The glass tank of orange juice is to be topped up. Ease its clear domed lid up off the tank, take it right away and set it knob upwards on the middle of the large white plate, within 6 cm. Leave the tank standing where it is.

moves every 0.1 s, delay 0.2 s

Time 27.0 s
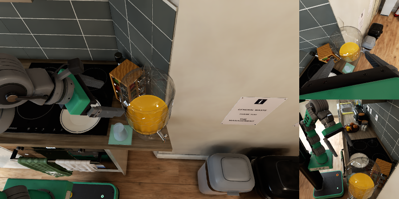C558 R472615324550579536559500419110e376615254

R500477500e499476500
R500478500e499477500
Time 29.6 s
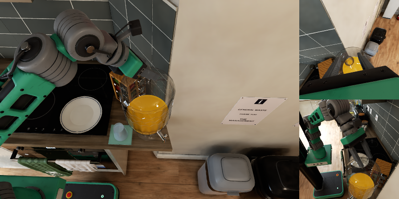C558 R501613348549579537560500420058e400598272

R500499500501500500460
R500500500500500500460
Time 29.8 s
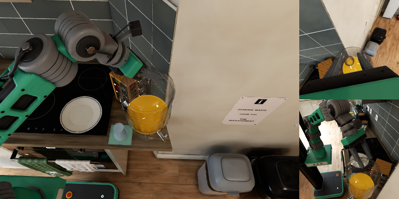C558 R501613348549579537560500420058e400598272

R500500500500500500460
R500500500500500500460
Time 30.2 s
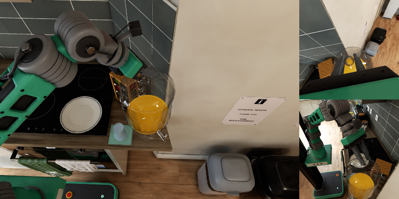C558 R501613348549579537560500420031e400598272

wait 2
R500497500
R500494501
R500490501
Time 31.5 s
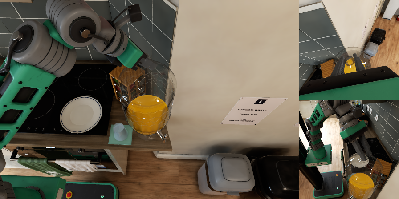C558 R501603348549579537560500420031e405601276

R494499499
R488498498500499500500
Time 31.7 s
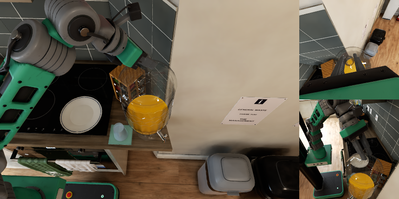C558 R501603348549579537560500420031e406601276

R476497496500498500500
R466497495500496500500
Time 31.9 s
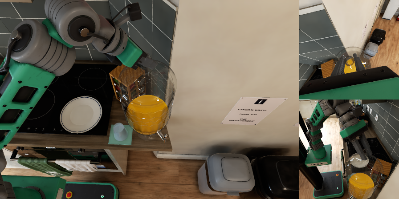C558 R500603348549579537560500420031e403600275

R454497494500495500500
R446497493500494500500
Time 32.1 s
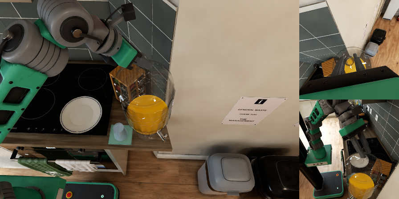C558 R497603347549579538561500421031e401598273

R442498493500493501500
R441498493499493501500
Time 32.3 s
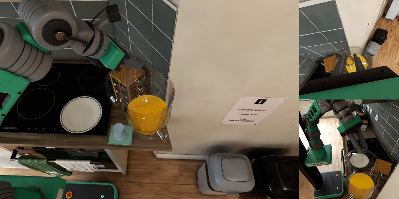C558 R488603346548578539564500423031e393595268

R441500493499492501500
R441503496500491500500
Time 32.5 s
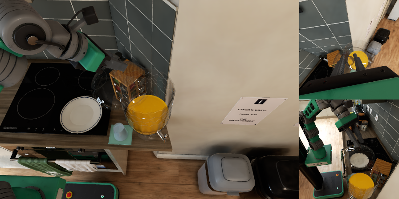C558 R476602345546578542567500426031e384593261

R442509498500490500500
R444516501499489501500
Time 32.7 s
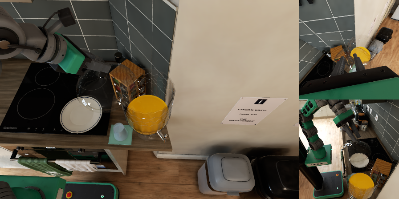C558 R464603344544579544571500430031e377592255

R449525507499488501500
R454533511499488501500
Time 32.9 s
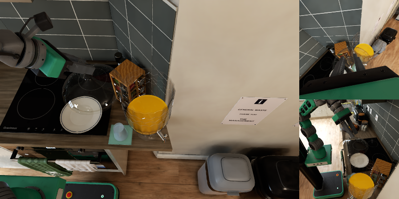C558 R450605343540578548577500436031e369594244

R461540514499489501500
R467544517499490501500
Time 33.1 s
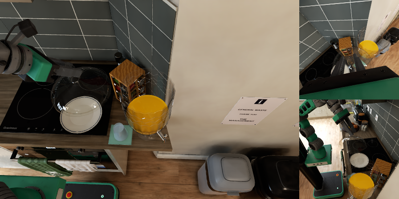C558 R440611344536578551582500443031e366595239

R473549519500491501500
R478550520500492500500
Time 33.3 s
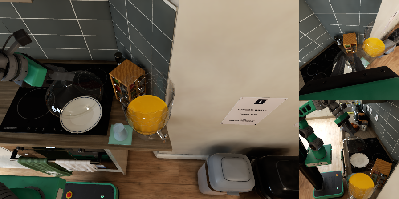C558 R434617346533578553585500447031e365596236

R479550520500493500500
R479550520500493500500
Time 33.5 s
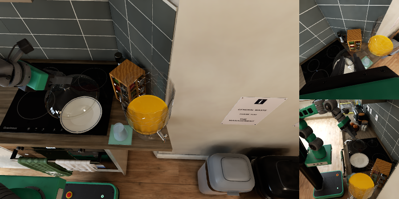C558 R428627350529579554588500453031e365597234

R480550519500493500500
R480550519499493500500
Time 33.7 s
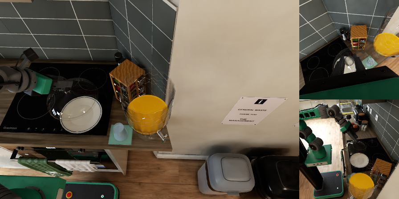C558 R424638354527578556590500457031e366597233

R479550520499493501500
R480550520500493501500
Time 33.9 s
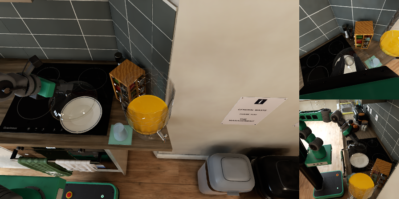C558 R419648358524578557592500462031e368598233

R482551518500494500500
R484552515500495500500
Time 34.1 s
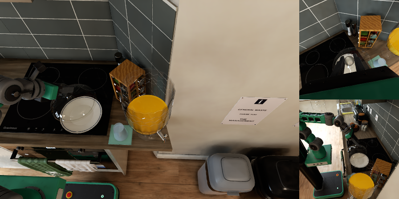C558 R415659362521579558594500466031e370597236

R486554513500496500500
R489553510500497500500
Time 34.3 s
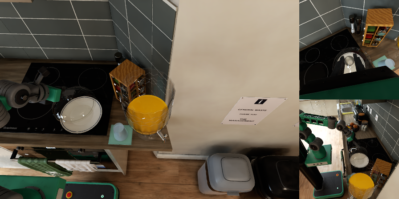C558 R411672367518579559596500471031e373597241

R493549507500498500500
R496542504
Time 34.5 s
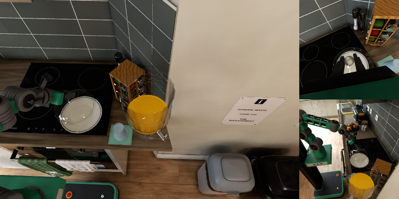C558 R408681369517579559596500473031e374597244

R499532502
R500523500
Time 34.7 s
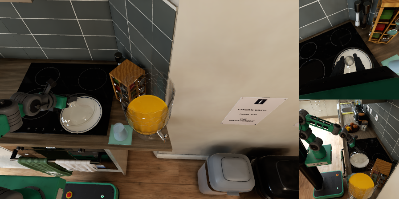C558 R407691370516579559597500475031e375597249

R500515500
R500510500
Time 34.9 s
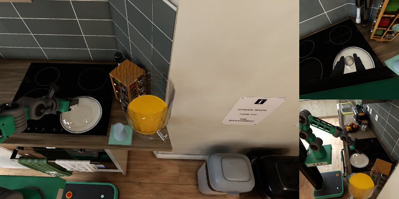C558 R406699371516579560597500475031e376598253

hold
hold
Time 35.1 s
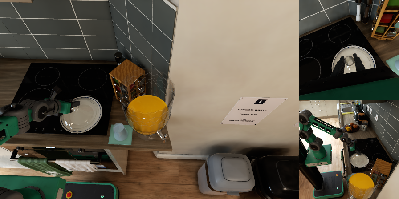C558 R406702371516579559597500475031e377598255

R500499499
hold
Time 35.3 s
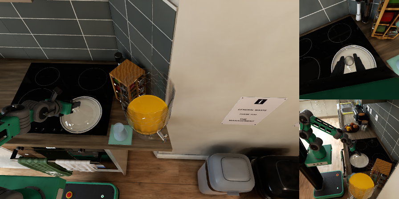C558 R406704371516579559597500475031e377598256

hold
R500500500500500500522
hold
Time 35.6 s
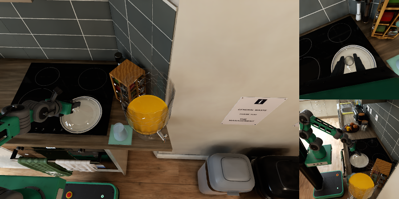C558 R406704371516579559597500475031e377598256

hold
hold
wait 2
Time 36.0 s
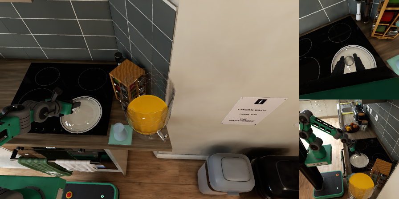C558 R406704371516579560597500475036e377598256

hold
hold
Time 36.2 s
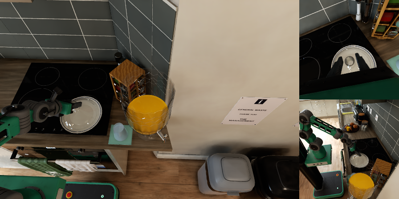C558 R406704371516579560597500475050e377598256

R500498498500500500540
R499495496500500500540
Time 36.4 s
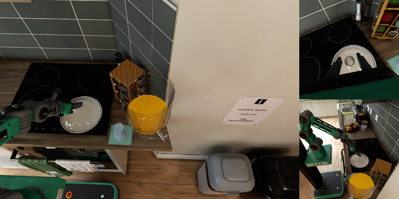C558 R406704371516579559597500475053e377598256

R498488491500500500540
R497480486500500500539
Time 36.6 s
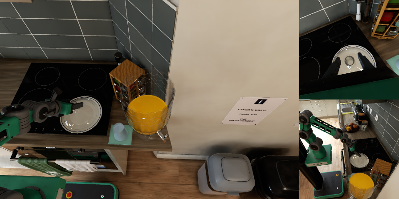C558 R406703371516579559597500475066e377598255

R496470481
R495462479
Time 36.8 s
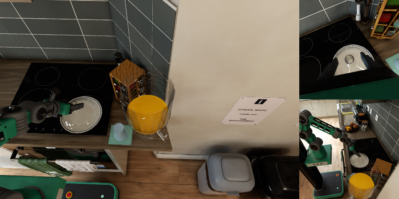C558 R405699368516579560597500475089e375598249

R495460480
R496464484
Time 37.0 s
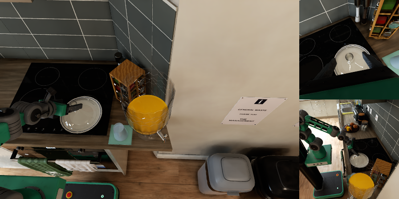C558 R405694364516579560597500475093e374598245

R497472489
R498481493
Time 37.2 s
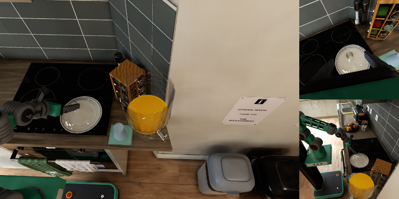C558 R404685360516578560597500475110e372599237

R499490496
hold
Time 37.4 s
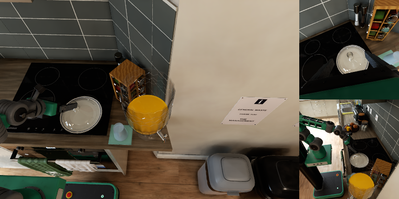C558 R403680358516579560597500475110e371599232

R500499500
hold
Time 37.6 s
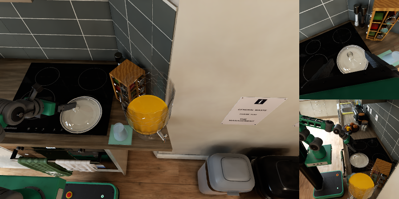C558 R403679357516579560597500475110e370600230

hold
hold
